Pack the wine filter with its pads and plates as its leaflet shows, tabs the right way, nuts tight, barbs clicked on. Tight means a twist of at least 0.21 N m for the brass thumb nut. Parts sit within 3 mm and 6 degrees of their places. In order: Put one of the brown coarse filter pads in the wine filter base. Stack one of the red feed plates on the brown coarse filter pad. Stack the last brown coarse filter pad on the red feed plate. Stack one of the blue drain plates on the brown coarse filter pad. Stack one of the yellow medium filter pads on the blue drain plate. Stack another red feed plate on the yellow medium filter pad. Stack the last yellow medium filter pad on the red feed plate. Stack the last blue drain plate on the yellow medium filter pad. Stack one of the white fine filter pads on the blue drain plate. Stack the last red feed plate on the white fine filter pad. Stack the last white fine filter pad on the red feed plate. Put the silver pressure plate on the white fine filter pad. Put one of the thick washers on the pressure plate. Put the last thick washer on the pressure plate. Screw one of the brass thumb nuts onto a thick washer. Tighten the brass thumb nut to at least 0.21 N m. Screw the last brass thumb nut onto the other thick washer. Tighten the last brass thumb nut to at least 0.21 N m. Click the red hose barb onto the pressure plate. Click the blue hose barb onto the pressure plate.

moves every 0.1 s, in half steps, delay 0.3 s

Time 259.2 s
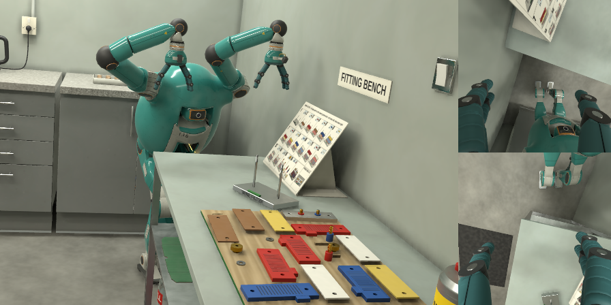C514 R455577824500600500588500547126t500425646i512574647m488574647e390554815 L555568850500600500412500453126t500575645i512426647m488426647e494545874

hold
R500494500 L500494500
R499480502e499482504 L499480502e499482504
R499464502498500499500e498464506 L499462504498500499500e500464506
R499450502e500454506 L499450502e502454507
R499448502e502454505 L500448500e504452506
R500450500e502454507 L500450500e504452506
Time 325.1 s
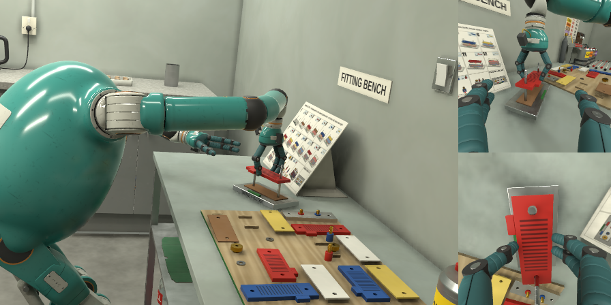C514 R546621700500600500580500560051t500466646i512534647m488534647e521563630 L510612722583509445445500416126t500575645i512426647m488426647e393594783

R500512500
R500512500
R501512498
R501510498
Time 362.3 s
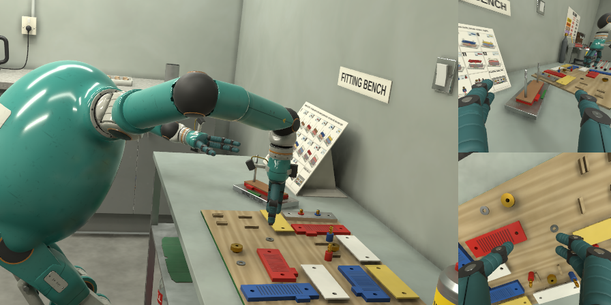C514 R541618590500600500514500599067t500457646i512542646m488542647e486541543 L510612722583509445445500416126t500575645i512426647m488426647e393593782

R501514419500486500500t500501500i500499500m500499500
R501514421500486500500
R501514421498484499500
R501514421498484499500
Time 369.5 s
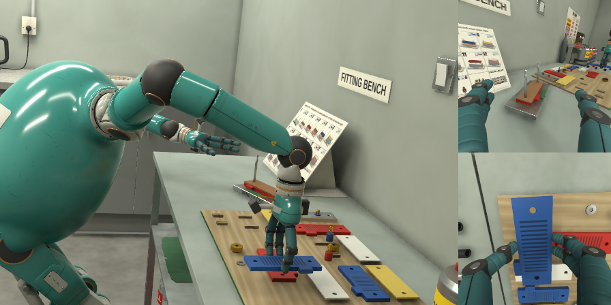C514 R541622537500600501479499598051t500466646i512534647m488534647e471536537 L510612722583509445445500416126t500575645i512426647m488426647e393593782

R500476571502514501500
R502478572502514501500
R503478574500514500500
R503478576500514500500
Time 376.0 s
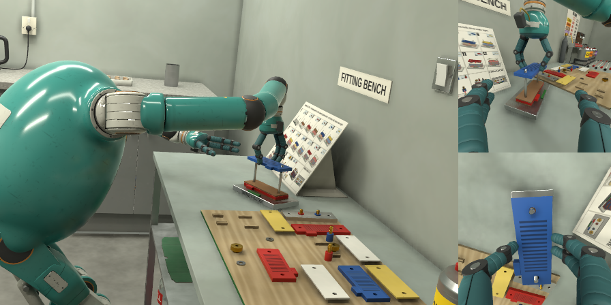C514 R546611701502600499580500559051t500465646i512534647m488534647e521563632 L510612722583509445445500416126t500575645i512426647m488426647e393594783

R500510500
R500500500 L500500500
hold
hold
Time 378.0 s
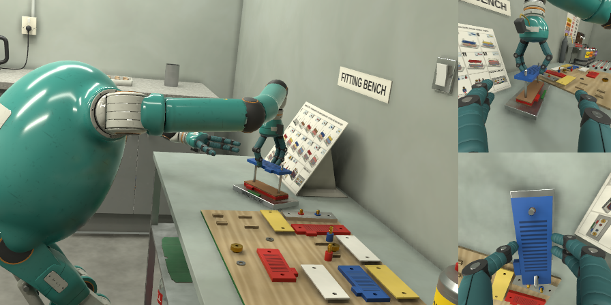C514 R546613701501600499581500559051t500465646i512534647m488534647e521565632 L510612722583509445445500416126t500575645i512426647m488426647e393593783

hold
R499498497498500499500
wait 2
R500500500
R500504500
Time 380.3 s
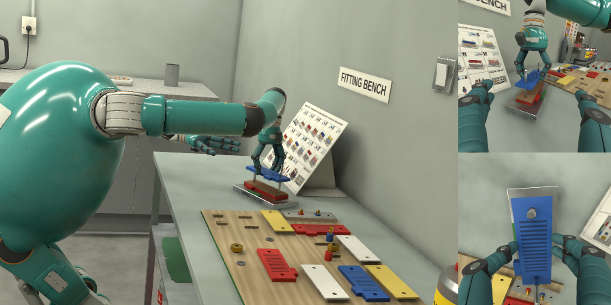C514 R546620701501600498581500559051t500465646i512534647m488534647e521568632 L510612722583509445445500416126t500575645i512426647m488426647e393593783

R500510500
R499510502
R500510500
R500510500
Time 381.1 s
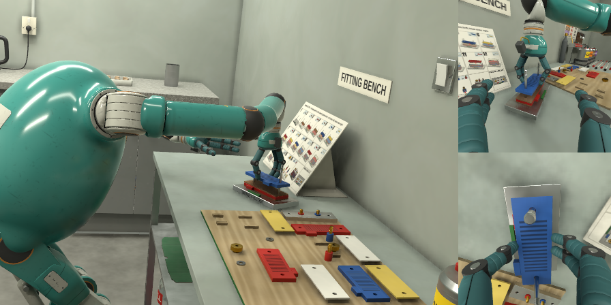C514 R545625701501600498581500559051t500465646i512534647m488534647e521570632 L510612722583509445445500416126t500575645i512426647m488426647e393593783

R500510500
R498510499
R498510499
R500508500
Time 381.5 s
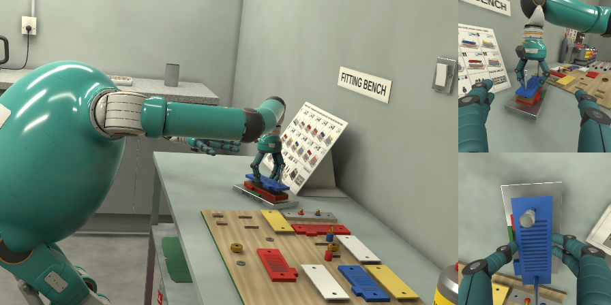C514 R546627701501600498581501559051t500465646i512534647m488534647e521572632 L510612722583509445445500416126t500575645i512426647m488426647e393593783

R500506500
R499504502
R499504502
hold
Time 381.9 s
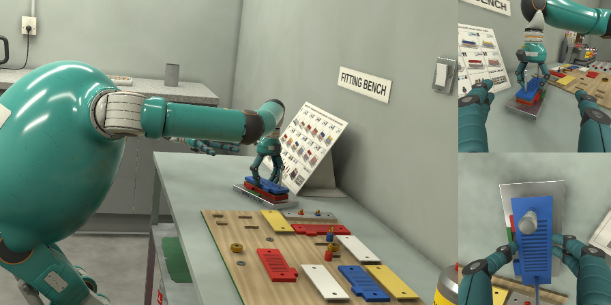C514 R546629701501600498581500559051t500465646i512534647m488534647e521573631 L510612722583509445445500416126t500575645i512426647m488426647e393593783

R501502498
R501502498
R500502500
R500502500
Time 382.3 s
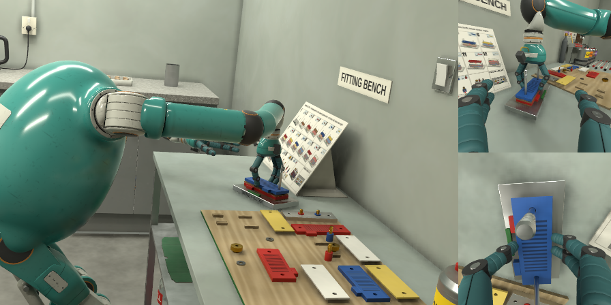C514 R546630701501600498581500559051t500465646i512534647m488534647e521573632 L510612722583509445445500416126t500575645i512426647m488426647e393593783

hold
R500500500
hold
Rt500510498i500492498m500492498
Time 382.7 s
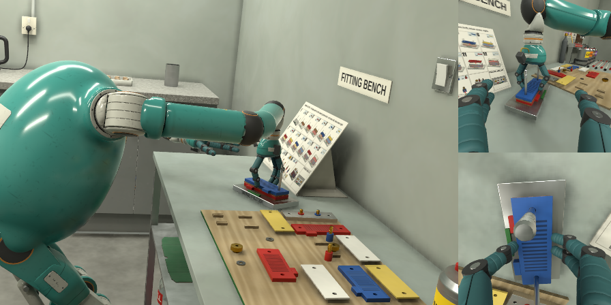C514 R546630701501600498581500559051t500465646i512534647m488534647e521574632 L510612722583509445445500416126t500575645i512426647m488426647e393593783

Rt500505499i500496499m500496499
Rt500499500i500501500m500501500
Rt500498500i500502500m500502500
Rt500497500i500503500m500503500
Rt500497500i500504500m500504500
Rt500496500i500504500m500504500
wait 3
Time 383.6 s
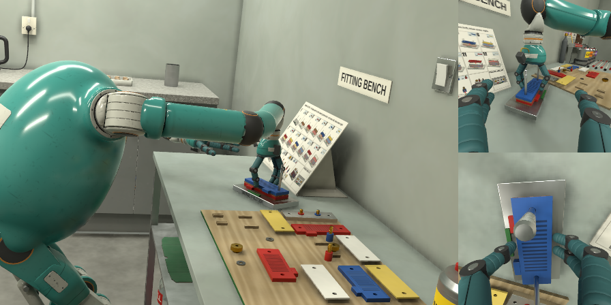C514 R546630701501600498581500559059t500461646i512538647m488538647e521574632 L510612722583509445445500416126t500575645i512426647m488426647e393593783

R500484500i500501500
R500466500t500499500i500502500m500502500
R501446498
R501434498t500498500e502462501
R502428501i500501500
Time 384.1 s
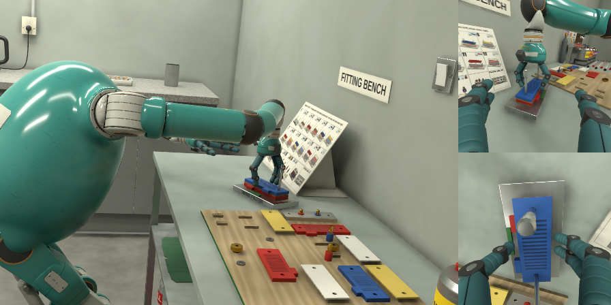C514 R546628701501600498581500559063t500459646i512540647m488539647e521573632 L510612722583509445445500416126t500575645i512426647m488426647e393593783

R500428500i500501500m500501500
R500430494500502500500t500499500
R501442481500504500500i500501500m500501500
R503466458500508500500
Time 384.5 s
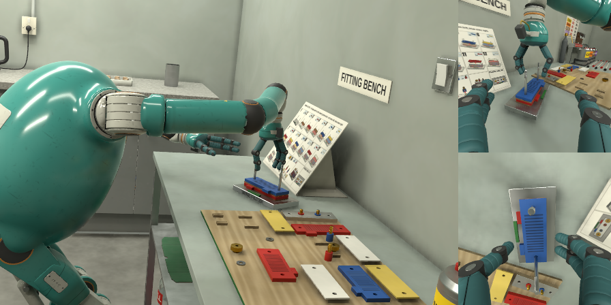C514 R546614701501600498581500559066t500457646i512541647m488541647e521566632 L510612722583509445445500416126t500575645i512426647m488426647e393594783

R505486438502512501500
R506500423502516501500e517498418
R504502418502516501500
R504502418502516501500
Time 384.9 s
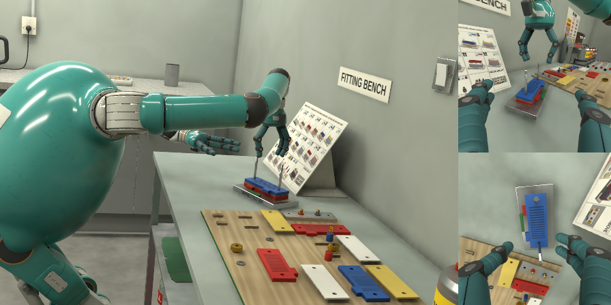C514 R546604695501600498583500556068t500457646i512542647m488542647e522561628 L510612722583508445445500416126t500575645i512426647m488426647e393593783

R502508422501516503500
R504516429499514502500
R504528433499512502500
R506538436499512502500
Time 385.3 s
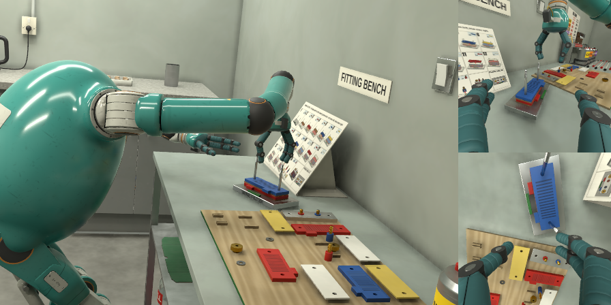C514 R547604677501600500589499545068t500457646i512542647m488542647e525561609 L510612722583509445445500416126t500575645i512426647m488426647e393593782

R505544438500514500500
R504548439500512500500
R507550438500512500500
R507550436500512500500
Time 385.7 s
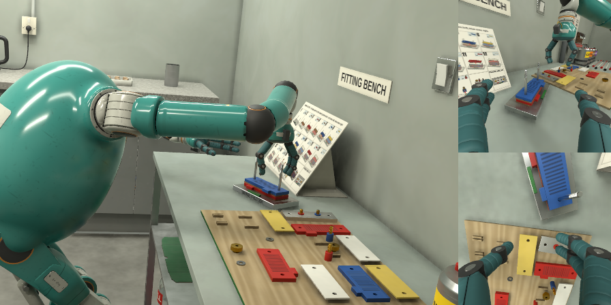C514 R548611663500600500593500536068t500457646i512542647m488542647e524563595 L510612722583509445445500416126t500575645i512426647m488426647e393593782

R507550438500512500500e482500446
R503546443499512502500
R501538449500510500500
R501530460500508500500
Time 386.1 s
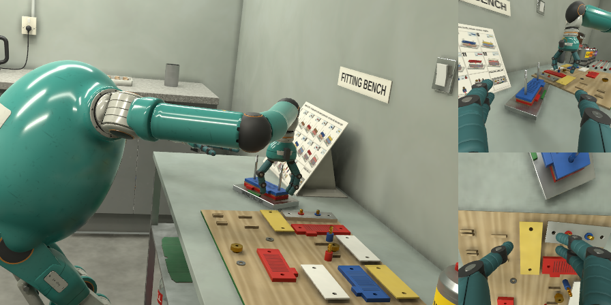C514 R549622649501600500596499528068t500457646i512542647m488542647e521566582 L510612722583509445445500416126t500575645i512426647m488426647e393593782

R503518471
R501510485500502500500
hold
hold
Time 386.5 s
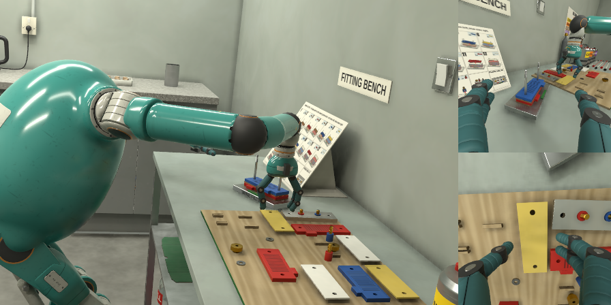C514 R550629639501600500598499521068t500457646i512542647m488542647e518565573 L510612722583509445445500416126t500575645i512426647m488426647e393593782

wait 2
R500502500
R500506500
R500510500499500502500t500501500
R500510500
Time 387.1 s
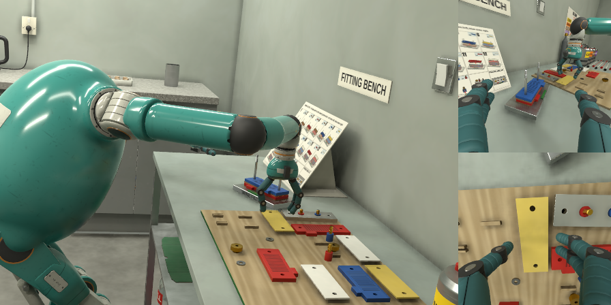C514 R550630638501600500598499520068t500457646i512542647m488542647e517565571 L510612722583509445445500416126t500575645i512426647m488426647e393593782

R500510500t500502500i500498500m500498500
R500510500t500501500i500499500m500499500
R500510500
R500512500
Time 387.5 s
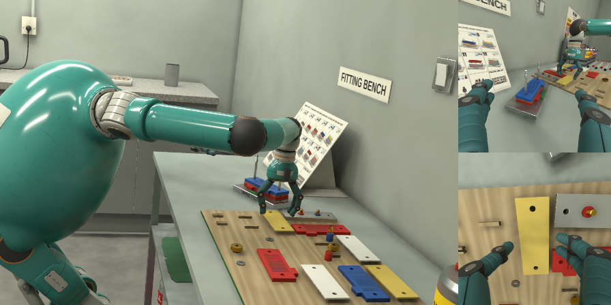C514 R550632638500600500598500520067t500457646i512542647m488542647e517566572 L510612722583509445445500416126t500575645i512426647m488426647e393593782

R500512500
R500510500
R498510499
R498510499
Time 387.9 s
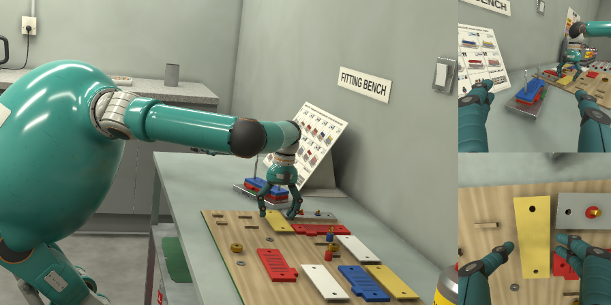C514 R550634638500600500598500520066t500458646i512541647m488541647e517567572 L510612722583509445445500416126t500575645i512426647m488426647e393593782

R500508500
R500508500
R500506500
R499504502
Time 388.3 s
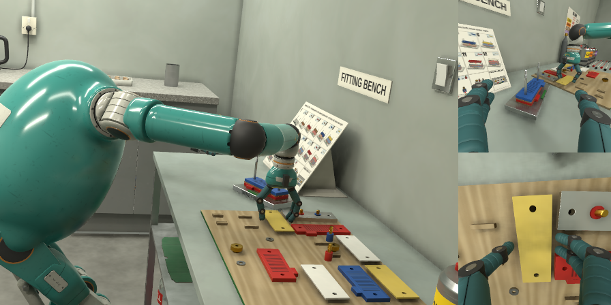C514 R550636638500600500598500520066t500458646i512541647m488541647e517568572 L510612722583509445445500416126t500575645i512426647m488426647e393593782

R501502503
R502502501
R500502500
R500502500
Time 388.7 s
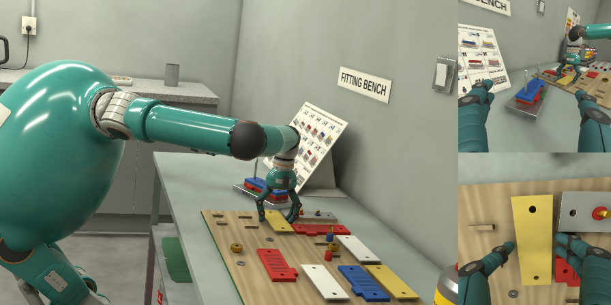C514 R550637638500600500598500520066t500458646i512541647m488541647e517569572 L510612722583509445445500416126t500575645i512426647m488426647e393593782

R500502500
R500504500
hold
R500500500
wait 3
Rm500501500
hold
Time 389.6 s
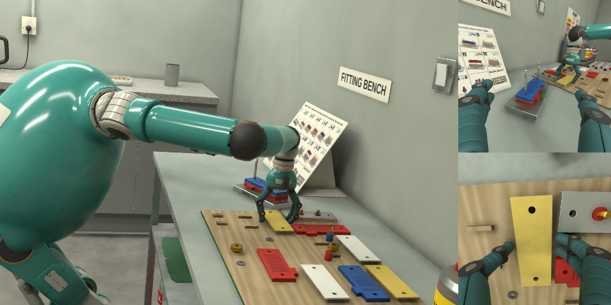C514 R550638638500600500598500520065t500458646i512541647m488541647e517569572 L510612722583509445445500416126t500575645i512426647m488426647e393593782

hold
R500498500
Rt500505500i500495500m500495500
hold
Rt500505500i500495500m500495500
Rt500505500i500495500m500495500
Rt500505500i500495500m500495500
Rt500501500i500499500m500495500
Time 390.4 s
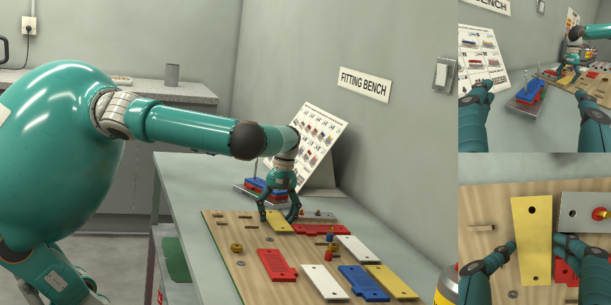C514 R550637638500600500598500520058t500462646i512537647m488537647e517569572 L510612722583509445445500416126t500575645i512426647m488426647e393593782

Rt500503499i500498499m500498499
Rt500508498i500495499m500496499
Rt500512498i500492499m500493499
Rt500512498i500491499m500492499
Rt500512498m500491499
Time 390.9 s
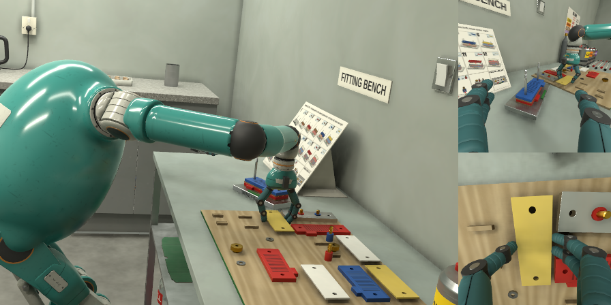C514 R550637638500600500598500520053t500464646i512535647m488534647e517569572 L510612722583509445445500416126t500575645i512426647m488426647e393593782

Ri500490499
R500498500
R500496500
R500490500
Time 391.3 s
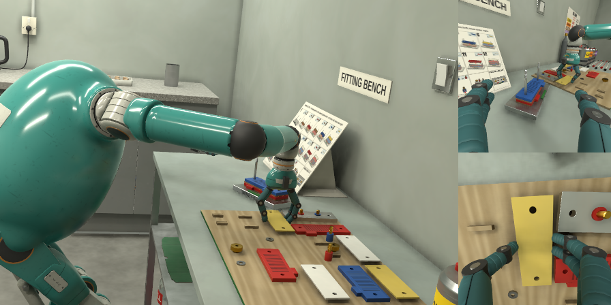C514 R550637638500600500598500520051t500466645i512534647m488534647e517569572 L510612722583509445445500416126t500575645i512426647m488426647e393593782

R500484500
R499476502
R499464502
R501450503
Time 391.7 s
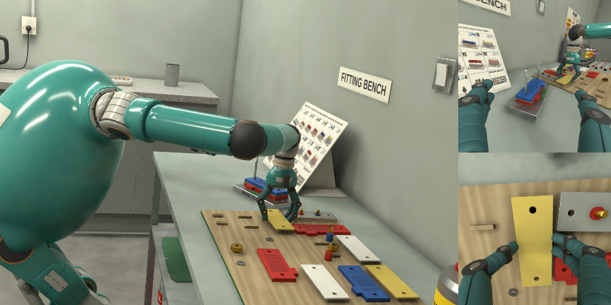C514 R550636638500600500598500520051t500466645i512534647m488534647e517568572 L510612722583509445445500416126t500575645i512426647m488426647e393593782

R502438505
R500434506500498500500
R498432510500494500500
R497434518500490500500
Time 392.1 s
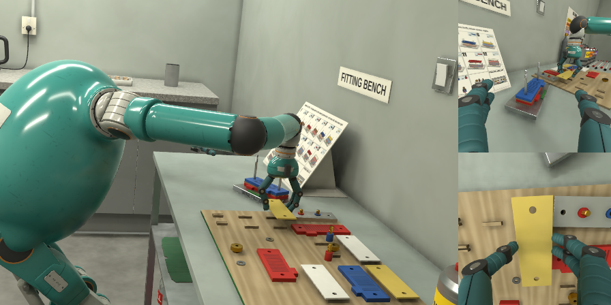C514 R550627639500600500598500520051t500466645i512534647m488534647e517566572 L510612722583509445445500416126t500575645i512426647m488426647e393593782

R496438526499488502500
R498444533500486500500
R497452540500486500500
R498470551500486500500
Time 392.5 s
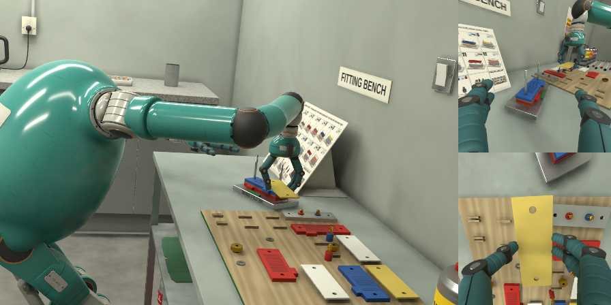C514 R550614641500600500597500524051t500466645i512534647m488534647e518562574 L510612722583509445445500416126t500575645i512426647m488426647e393593782

R498484561500486500500e517496556
R496494567500486500500
R495496569500488500500
R495500569500488500500
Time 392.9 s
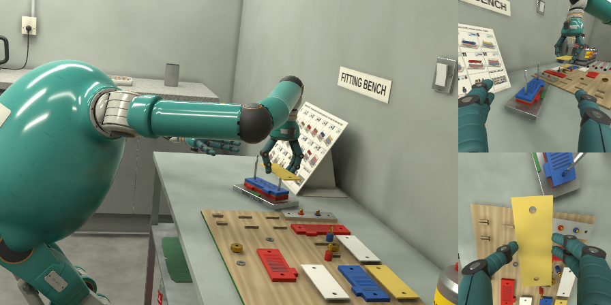C514 R549604652500600500593500536051t500466645i512534647m488534647e521560582 L510612722583509445445500416126t500575645i512426647m488426647e393593782

R495500569501486498500
R494502571501486498500
R496502571500488500500
R496502571500486500500
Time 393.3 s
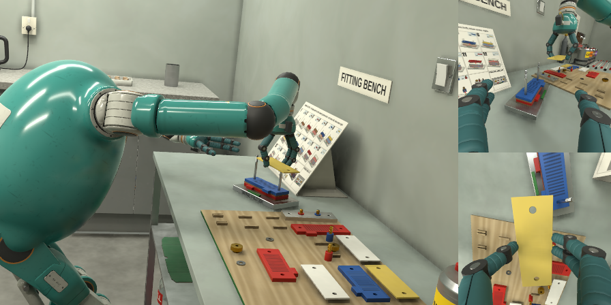C514 R548603666500600500589500545051t500466645i512534647m488534647e524561596 L510612722583509445445500416126t500575645i512426647m488426647e393593782

R496502571501486498500
R497502569501488498500
R497502568500488500500
R495508562
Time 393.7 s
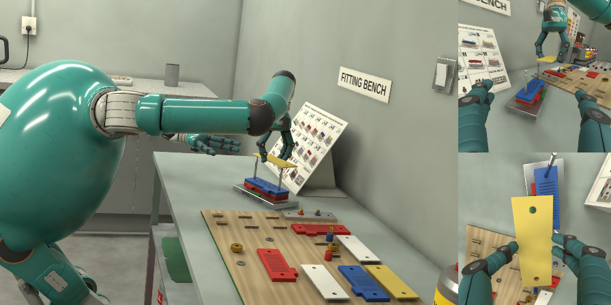C514 R547604682500600500584500554051t500466645i512534647m488534647e525562611 L510612722583509445445500416126t500575645i512426647m488426647e393593782

R496514554
R497514542501498498500
R497512529
hold
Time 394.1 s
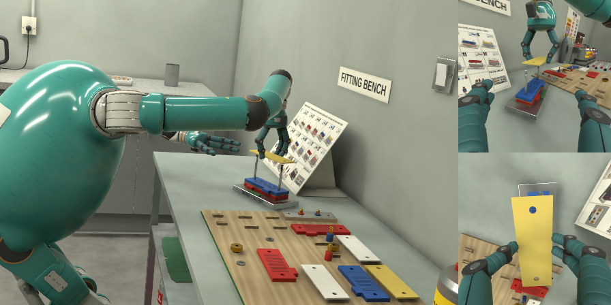C514 R546605696499600499581501559051t500466645i512534647m488534647e522562626 L510612722583509445445500416126t500575645i512426647m488426647e393593782

R501502503
hold
hold
hold
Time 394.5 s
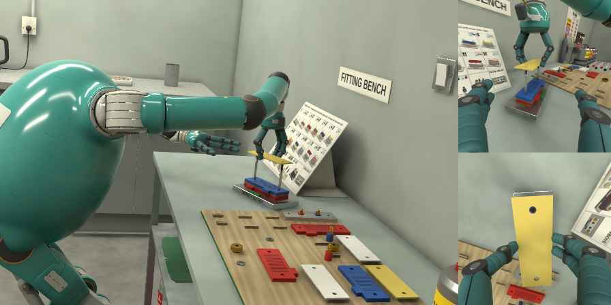C514 R546607701500600500580500560051t500466645i512534647m488534647e521563632 L510612722583509445445500416126t500575645i512426647m488426647e393593782

hold
R500500500502502501500
R501500498504502501500e502494494
R501502498
R500504500
R500508500
R500504500
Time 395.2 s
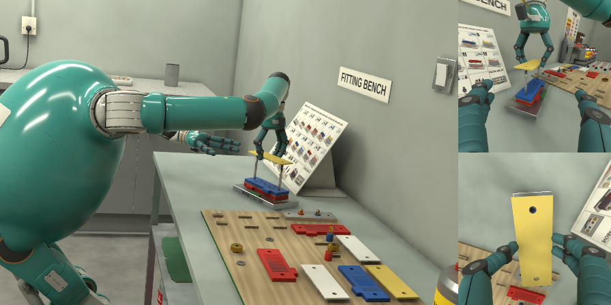C514 R546607701500600501581500559051t500466645i512534647m488534647e521563631 L510612722583509445445500416126t500575645i512426647m488426647e393593782

R500506500
R500506500
R500504500
R500504500
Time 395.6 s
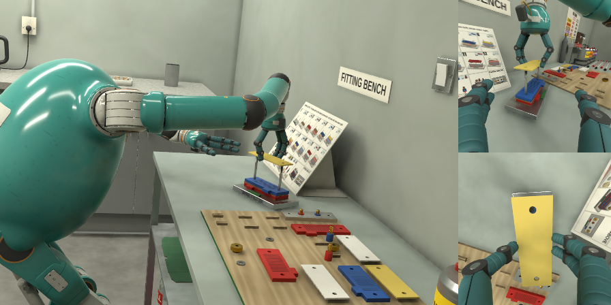C514 R546608701500600501581500559051t500466645i512534647m488534647e521563631 L510612722583509445445500416126t500575645i512426647m488426647e393593782

R502506501
R502506501
R500508500
R500510500
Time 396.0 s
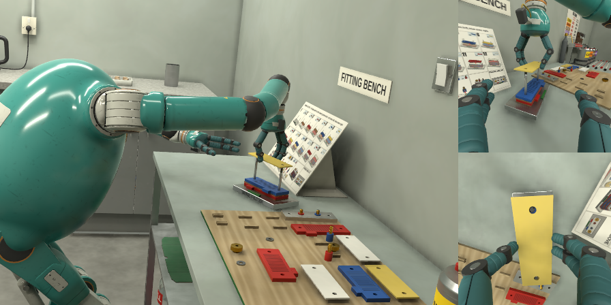C514 R546609701500600501581500559051t500466645i512534647m488534647e521563631 L510612722583509445445500416126t500575645i512426647m488426647e393593782

R500510500
R499510502
R499510502
R500510500
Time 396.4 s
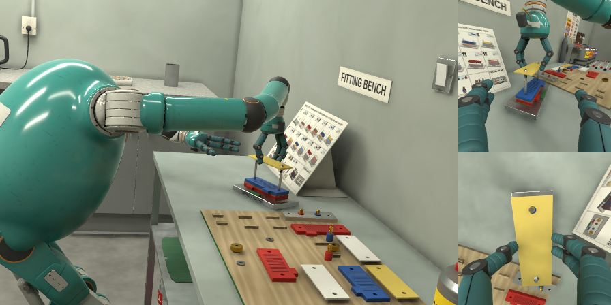C514 R546611701500600501581500559051t500466645i512534647m488534647e521564631 L510612722583509445445500416126t500575645i512426647m488426647e393593782

R500512500
R500512500
R500510500
R500510500
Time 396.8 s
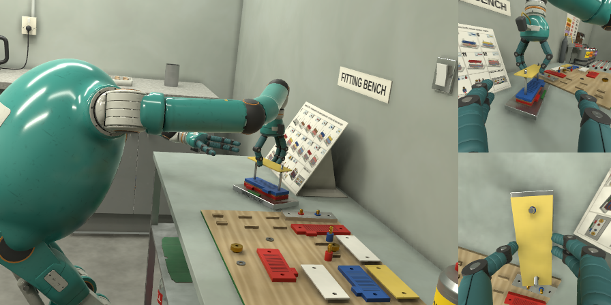C514 R546613701500600501581499559051t500466645i512534647m488534647e521566631 L510612722583509445445500416126t500575645i512426647m488426647e393593782

R500512500
R500500500
hold
hold
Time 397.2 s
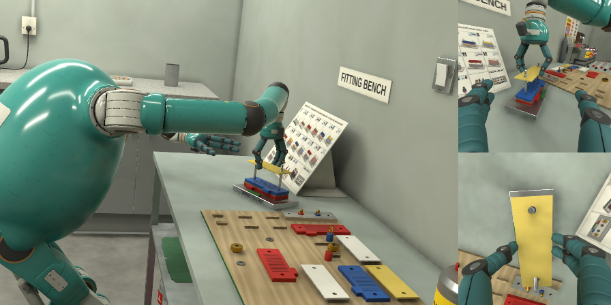C514 R546615701500600501581499559051t500466645i512534647m488534647e521567630 L510612722583509445445500416126t500575645i512426647m488426647e393593782

hold
hold
hold
hold
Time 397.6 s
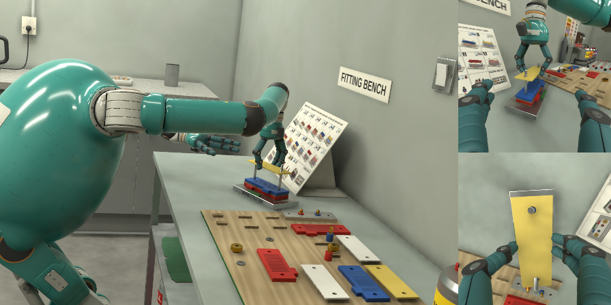C514 R546615701500600501581500559051t500466646i512534647m488534647e521567630 L510612722583509445445500416126t500575645i512426647m488426647e393593782

hold
R498498499
R498498499499498502500
hold
R500500500500500500500
R500502500
R500506500
R500506500
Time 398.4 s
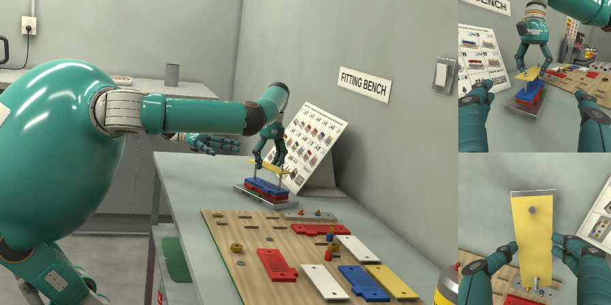C514 R546615701499600501580500560051t500466645i512534647m488534647e521567631 L510612722583509445445500416126t500575645i512426647m488426647e393593782

R500508500
R500510500
R500510500
R500510500
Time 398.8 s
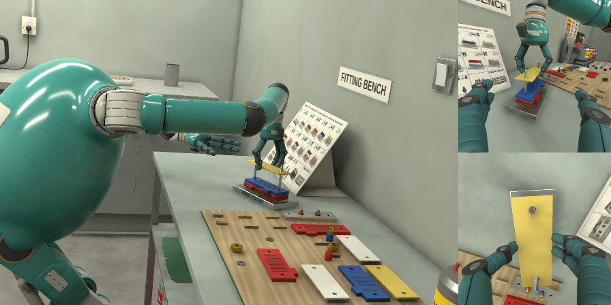C514 R546616701499600501580500560051t500466645i512534647m488534647e521567630 L510612722583509445445500416126t500575645i512426647m488426647e393593782

R500510500
R500512500
R500510500
R500510500
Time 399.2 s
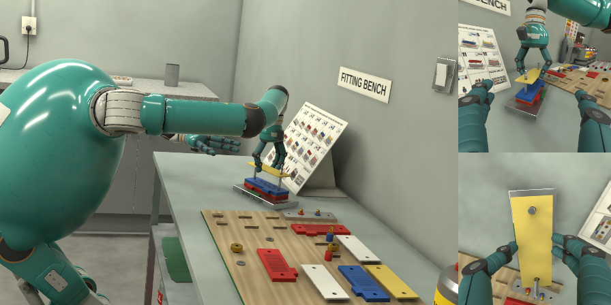C514 R546618701499600501580500560051t500466645i512534647m488534647e521568630 L510612722583509445445500416126t500575645i512426647m488426647e393593782

R500510500
R500512500
R500512500
R500510500
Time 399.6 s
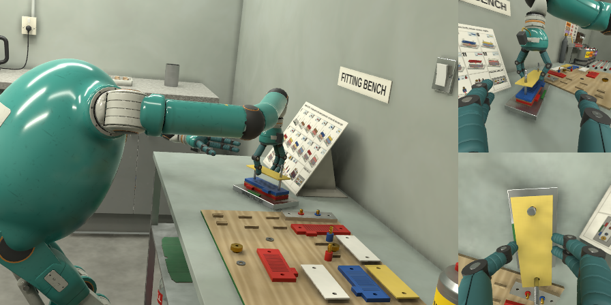C514 R546620701499600501580500560051t500466645i512534647m488534647e521569630 L510612722583509445445500416126t500575645i512426647m488426647e393593782

R499510502
R499510502
R500510500
R500510500
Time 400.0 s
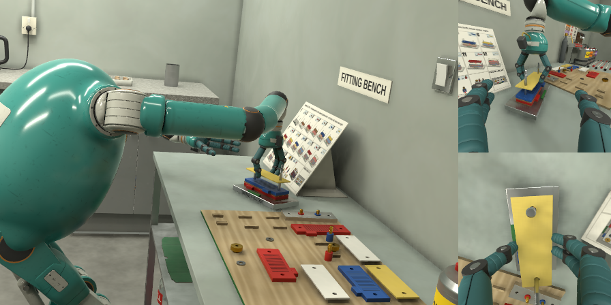C514 R546623701499600501580500560051t500466645i512534647m488534647e521571630 L510612722583509445445500416126t500575645i512426647m488426647e393593782

R500510500
R500510500
R501510498
R501512498
